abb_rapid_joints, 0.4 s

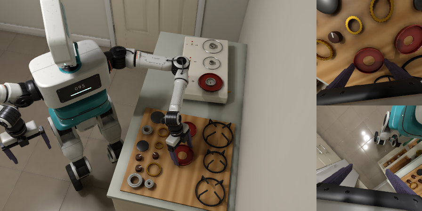R joints -6 131 30 116 -45 89 -141, 330 -292 283, 0 0 -100, 0 100 0, 128. L joints 84 56 -90 99 -110 79 -111, 539 332 33, 26 12 -96, -42 91 0, 114. Torso joints 353. Base. Camera 1138 -163 1452, -52 30 -80, 50 87 0
T_ROB_R: MoveAbsJ [-5.7,130.6,30.3,116.2,-44.6,88.7,-140.9], vmax, fine, tool0;
T_ROB_R: g_MoveTo 128.0;
T_ROB_L: MoveAbsJ [83.9,56.3,-90.1,98.5,-109.7,78.9,-110.9], vmax, fine, tool0;
T_ROB_L: g_MoveTo 114.5;
Set_torso [352.8];
Set_base [0.0,0.0,0.0];

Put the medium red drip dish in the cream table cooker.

T_ROB_R: MoveAbsJ [-5.7,130.7,30.3,116.3,-44.6,88.7,-140.9], vmax, fine, tool0;
T_ROB_L: MoveAbsJ [86.5,59.2,-88.5,101.2,-107.5,82.4,-111.8], vmax, fine, tool0;
T_ROB_L: g_MoveTo 107.6;
Set_base [-0.2,0.0,0.0];
